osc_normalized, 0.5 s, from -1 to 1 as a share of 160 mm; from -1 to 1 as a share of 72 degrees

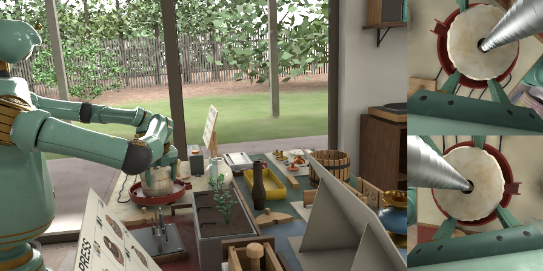R 509 -46 892, 1 22 -97, 100 -2 0, 83. L 509 71 893, 0 -23 -97, -100 -1 0, 60. Base. Camera 95 -1252 1332, 43 87 -22, 89 -46 -7

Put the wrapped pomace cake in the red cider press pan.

[0.006, -0.044, -0.006, -0.002, 0.001, 0.003, -0.78, 0.005, 0.050, -0.004, 0.004, -0.001, -0.002, -0.60, 0.000, 0.000, 0.000]
